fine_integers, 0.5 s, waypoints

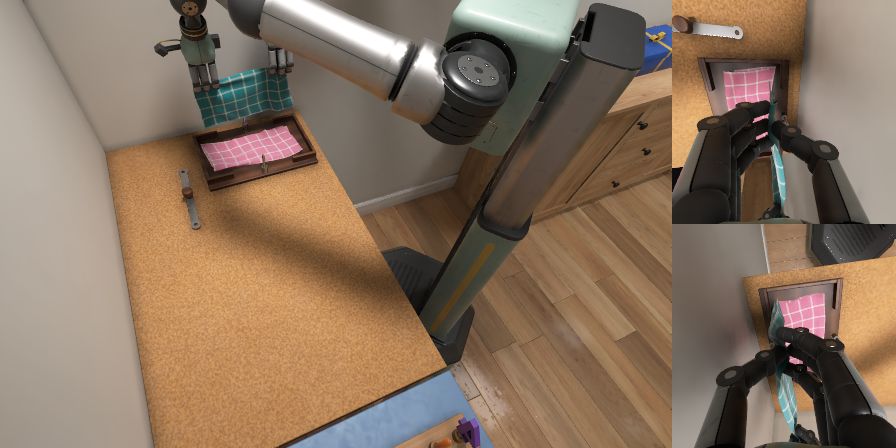R 588 -54 239, 1 -1 -100, -74 67 -1, 0, tips 0 -6 142, 23 0 144, 0 11 146, -23 -1 144. L 725 95 241, 14 -11 -98, 72 -67 18, 0, tips 0 -6 141, 23 -23 146, 0 -22 147, -23 -18 145. Base. Camera 40 794 903, 21 -55 -81, -89 -44 7
58840,-5366,23868,-12714,28688,-131,0,0,-594,14196,2303,0,14419,0,1083,14608,-2303,-99,14447,72540,9520,24096,27285,11961,1242,0,0,-589,14104,2303,-2278,14580,0,-2181,14664,-2303,-1758,14543,0,0,0

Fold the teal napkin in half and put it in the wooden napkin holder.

58826,-5355,23880,-12714,28688,-127,43,0,-191,13994,2303,56,14411,0,584,14415,-2303,-136,14432,72529,9534,24100,27287,11960,1243,0,0,-764,14026,2303,-2352,14590,0,-1601,14567,-2303,-1773,14545,-14,-7,-1
